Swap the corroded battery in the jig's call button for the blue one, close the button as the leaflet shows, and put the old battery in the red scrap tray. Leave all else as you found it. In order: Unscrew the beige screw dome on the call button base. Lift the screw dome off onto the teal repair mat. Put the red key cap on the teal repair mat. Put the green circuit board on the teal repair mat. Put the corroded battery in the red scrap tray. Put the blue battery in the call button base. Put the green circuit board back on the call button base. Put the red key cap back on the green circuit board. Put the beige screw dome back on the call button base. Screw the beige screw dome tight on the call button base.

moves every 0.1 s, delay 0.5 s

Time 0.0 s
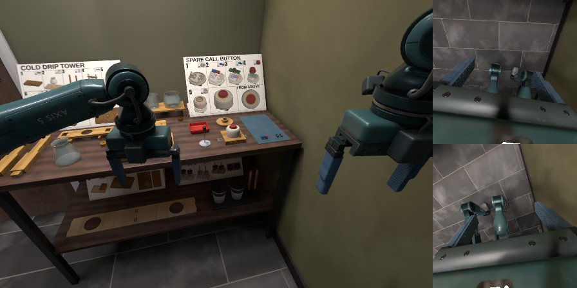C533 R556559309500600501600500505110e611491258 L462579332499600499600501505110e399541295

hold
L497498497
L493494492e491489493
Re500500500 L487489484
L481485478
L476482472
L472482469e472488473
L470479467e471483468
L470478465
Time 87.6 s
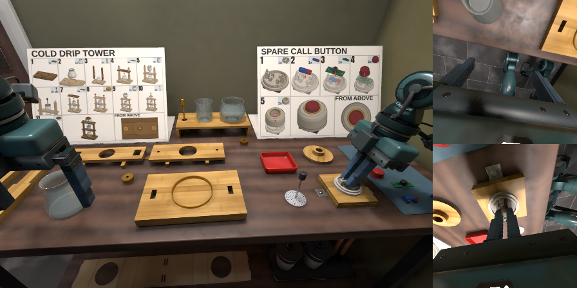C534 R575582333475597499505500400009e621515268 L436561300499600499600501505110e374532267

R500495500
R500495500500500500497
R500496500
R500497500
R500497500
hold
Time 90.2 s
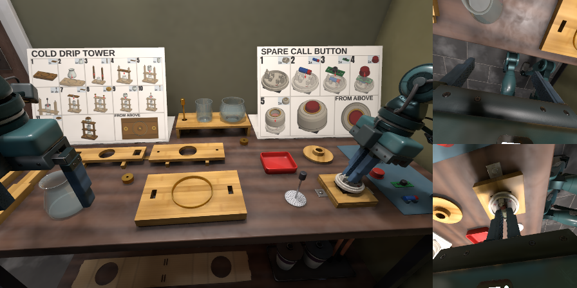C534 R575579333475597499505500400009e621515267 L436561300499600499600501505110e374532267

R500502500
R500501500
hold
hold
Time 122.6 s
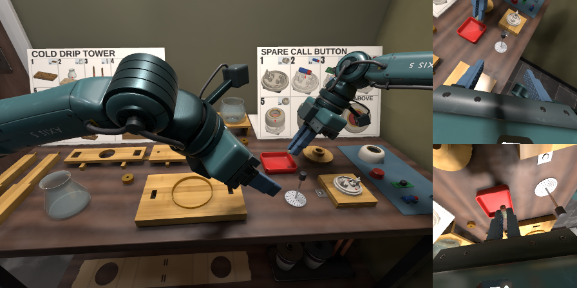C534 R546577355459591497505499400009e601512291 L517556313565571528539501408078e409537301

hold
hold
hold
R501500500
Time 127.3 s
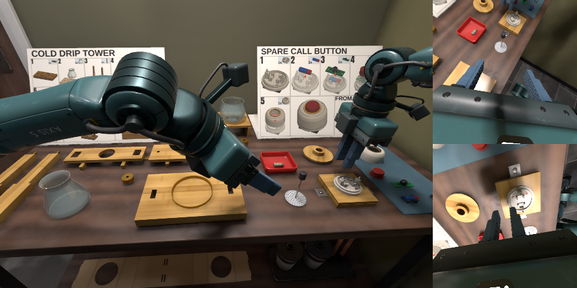C534 R577575342499600500504500400020e609503276 L517556313565571528539501408078e409537301

hold
R499500500
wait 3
R506500497500500497500
R512500494500500495500
R520501490501500492500
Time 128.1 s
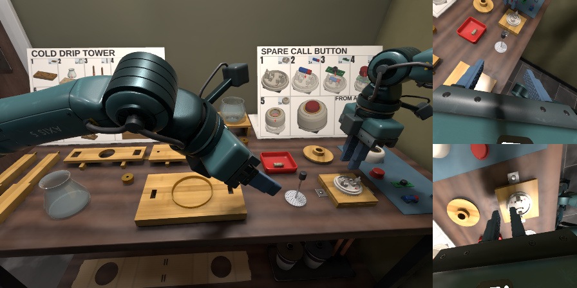C534 R578575341500600500504500400020e609503276 L517556313565571528539501408078e409537301

R526502488501499490500
R528502487501499489500
R529502487500500488500
R530502486500500488500
R530502486500500488500
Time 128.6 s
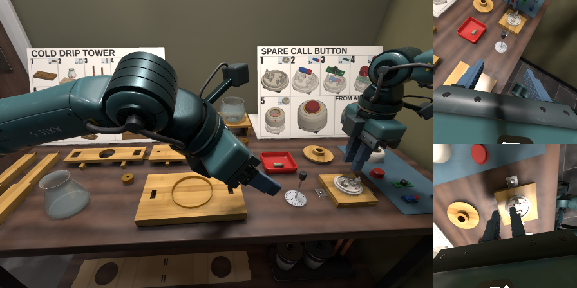C534 R581575340505600500504500400020e610502273 L517556313565571528539501408078e409537301

R529502486501500489500
R528503487501500489500e508502488
R525508488500500490500
R522514490500500492500
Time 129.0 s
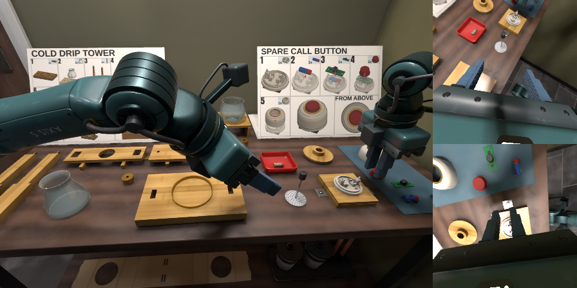C534 R593576334521598501505500400020e612500268 L517556313565571528539501408078e409537301

R514515493500500495500
R508513496500500497500
R503508498
hold
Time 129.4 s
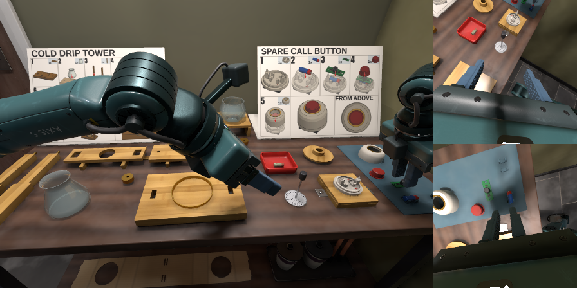C534 R605578328537593503505501400020e616501263 L517556313565571528539501408078e409537301

hold
hold
R500501501
R500502501500500500503
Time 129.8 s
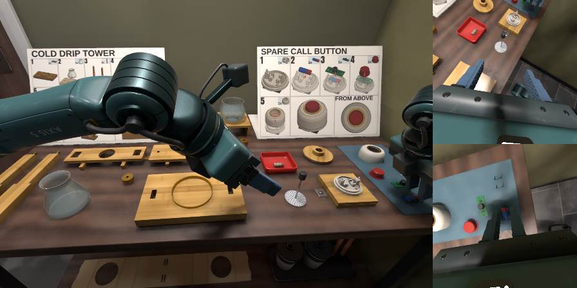C534 R610583326543590503505500400020e617503263 L517556313565571528539501408078e409537301

R501503502
R501503502500500500497
R500503501
R500502501
R500503501
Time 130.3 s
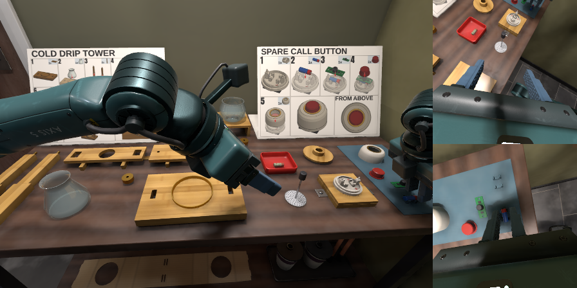C534 R610584326543590503505500400021e617503263 L517556313565571528539501408078e409537301

R500503500
R500503500
R501502500
hold
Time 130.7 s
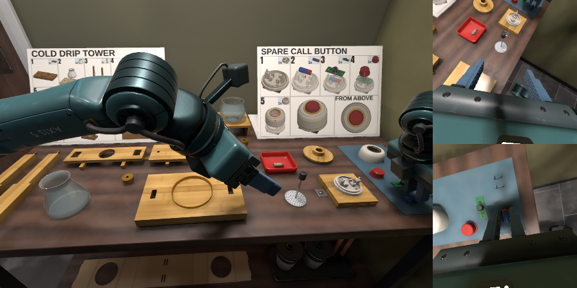C534 R611585327543590503505500400018e616503264 L517556313565571528539501408078e409537301

R500501500
hold
hold
R500500500500500500493
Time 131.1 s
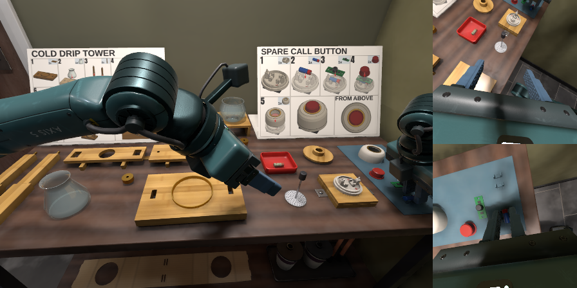C534 R611586327543590503505500400018e616503265 L517556313565571528539501408078e409537301

hold
R500500500500500500493
R500500500500500500496
hold
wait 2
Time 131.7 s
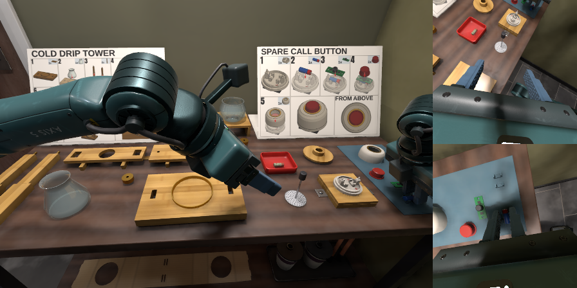C534 R611587327543590503505500400013e616503265 L517556313565571528539501408078e409537301

R500500500500500500497
hold
R500500500500500500497
hold
R500499500
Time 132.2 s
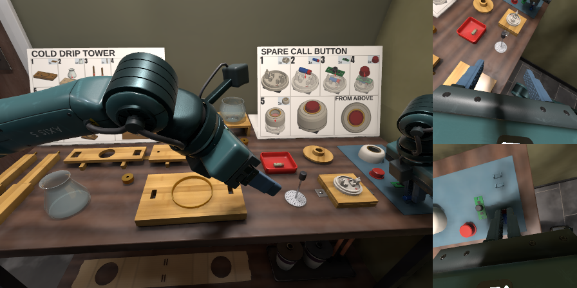C534 R611587327543590503505500400009e616503265 L517556313565571528539501408078e409537301

R500495500
R499490500
R495485501
R490483502
R486483503
R483484503
R481487504
R479491505
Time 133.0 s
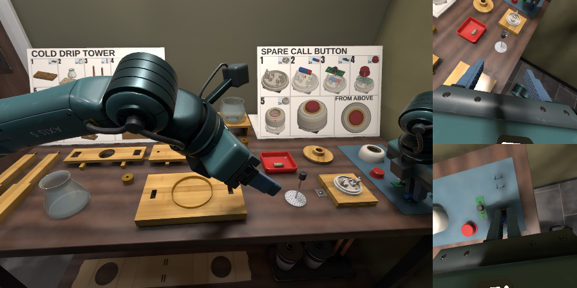C534 R610584327543590503505500400009e616502264 L517556313565571528539501408078e409537301

R478495505
R476497505e492500512
R476497504e496505513
R476498504e497507513
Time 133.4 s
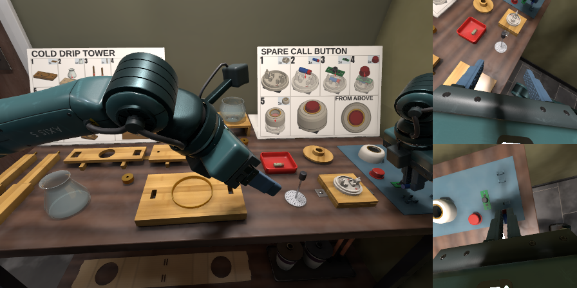C534 R604577328543590503505501400009e612498266 L517556313565571528539501408078e409537301

R477497505e496506513
R479497506e496507514
R479499506e495507515
R480504506
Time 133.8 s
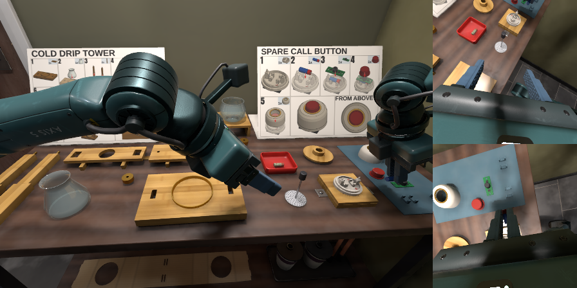C534 R594575330543590503505500400009e608497271 L517556313565571528539501408078e409537301

R482506504e492504513
R487505503
R493503501
hold
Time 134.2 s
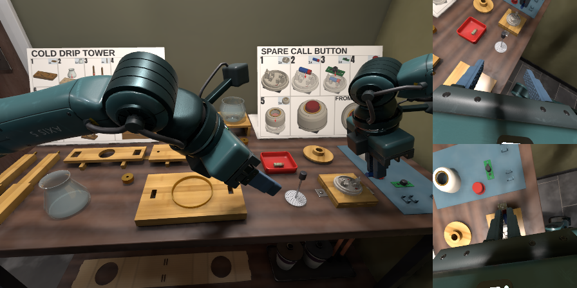C534 R585573332543590503505500400009e606500277 L517556313565571528539501408078e409537301

hold
hold
hold
hold
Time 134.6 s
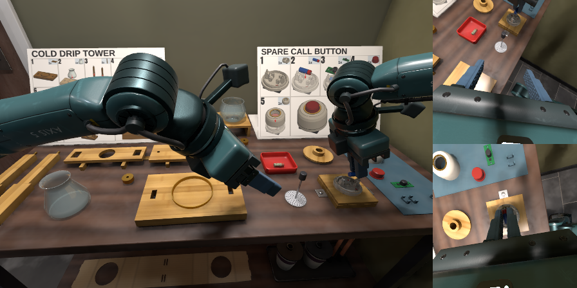C534 R578575334543590502505500400009e603501281 L517556313565571528539501408078e409537301

R501500501
hold
R501500500
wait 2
R500501500
R500502500
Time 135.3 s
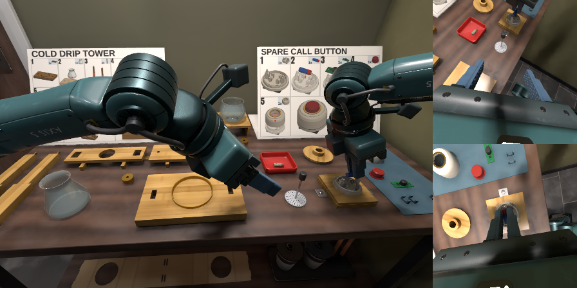C534 R578575334543590503505500400009e603501281 L517556313565571528539501408078e409537301

R500503499
R500504499
R501504499
R501505499
R500505499
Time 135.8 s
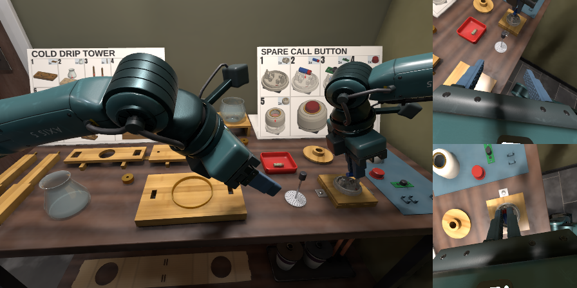C534 R578576334543590503505500400009e603501281 L517556313565571528539501408078e409537301

R500504500
R499503500
R499502500
hold
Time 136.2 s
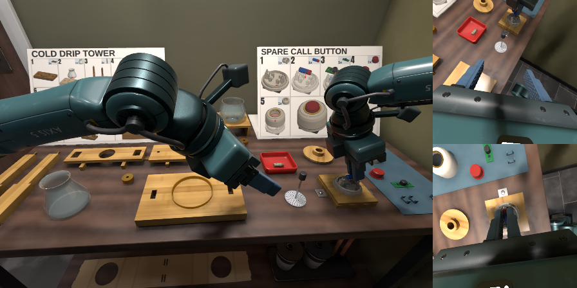C534 R579578333543590503505500400009e603502281 L517556313565571528539501408078e409537301

hold
R500501500
hold
R501502500
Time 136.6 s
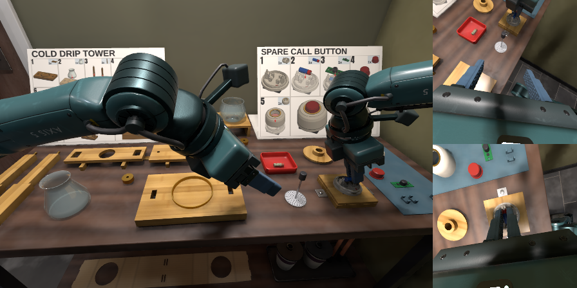C534 R578579333543590503505500400009e603502282 L517556313565571528539501408078e409537301

R501502500
R500503501
R500503501
R500503501
R501503501
hold
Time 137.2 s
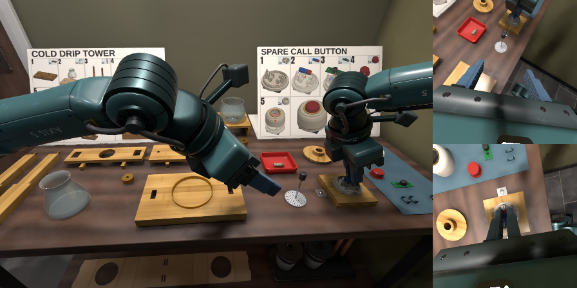C534 R578579333543590503505500400009e603502282 L517556313565571528539501408078e409537301

hold
R501503500
hold
R501504500
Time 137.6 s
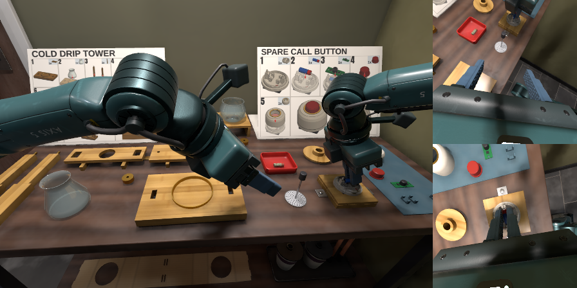C534 R578580334543590503505500400009e603502283 L517556313565571528539501408078e409537301

R501505500
R501506500e502505501
R501506500
R501505500
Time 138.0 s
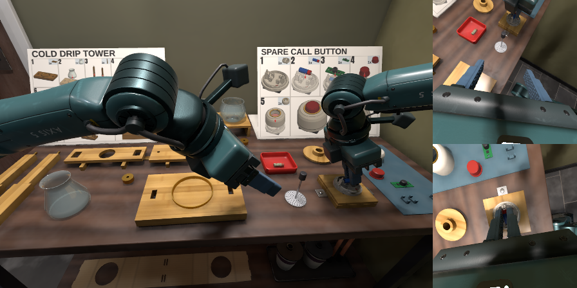C534 R578580334543590503505500400009e603502283 L517556313565571528539501408078e409537301

R501505500
hold
R501505500500500500504
hold
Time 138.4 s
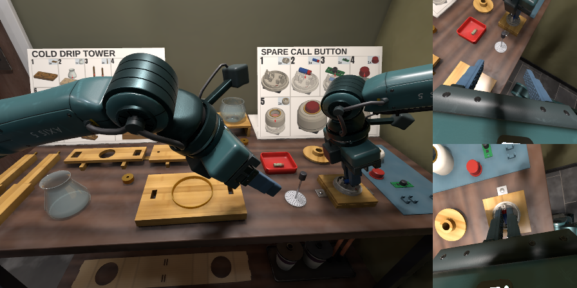C534 R578581334543590503505501400009e603503283 L517556313565571528539501408078e409537301

hold
hold
hold
R501504500
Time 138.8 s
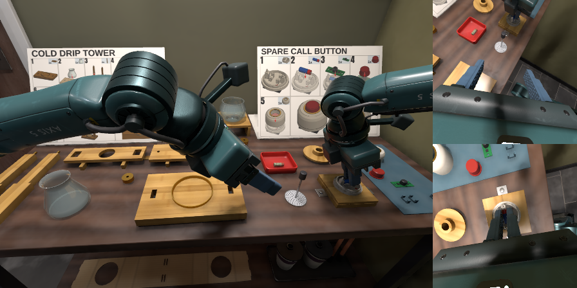C534 R578581334543590503505501400009e603503283 L517556313565571528539501408078e409537301

R501503500
R501502500
R500501500
hold
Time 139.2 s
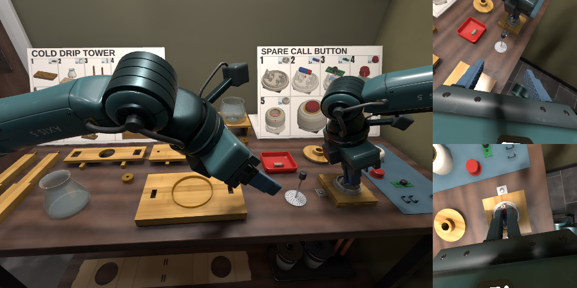C534 R578581334543590503505501400009e603503283 L517556313565571528539501408078e409537301

hold
R500501500500500500514
R500501500500500500506
hold
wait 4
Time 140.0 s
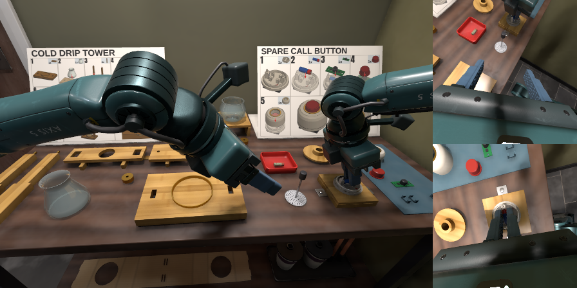C534 R578581334543590503505501400016e603503283 L517556313565571528539501408078e409537301

R500498500
R500496500
R499495500
R499496500
R499496500
R499496500
R500497500
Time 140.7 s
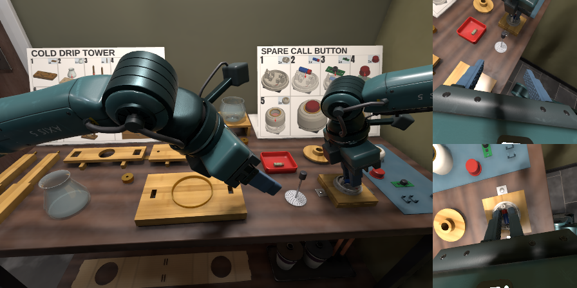C534 R578580334543590503505501400015e603503283 L517556313565571528539501408078e409537301

hold
hold
R500500500
hold
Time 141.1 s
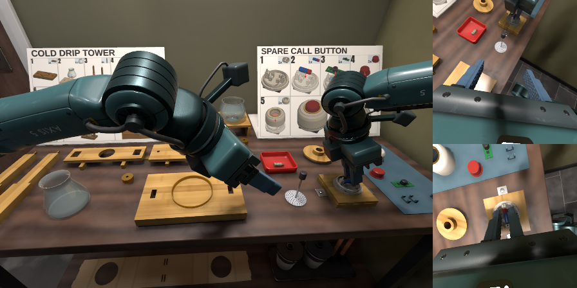C534 R578579334543590503505501400015e603502282 L517556313565571528539501408078e409537301

R500500500500500500494
hold
R500500500500500500494
R500500500500500500497
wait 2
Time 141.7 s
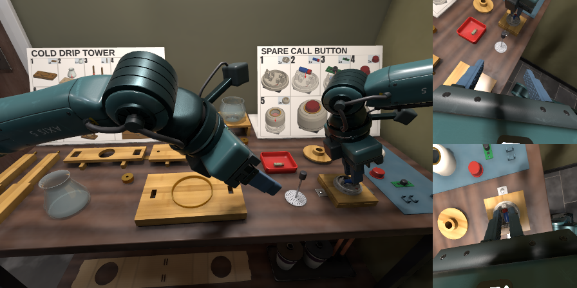C534 R578578334543590503505501400015e603502282 L517556313565571528539501408078e409537301

hold
hold
R499501500
R499502500
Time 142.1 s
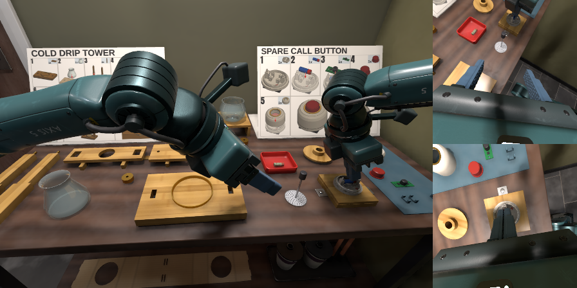C534 R578578334543590503505501400001e603502282 L517556313565571528539501408078e409537301

R500503500
R501503500
R501503500
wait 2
R501502500
hold
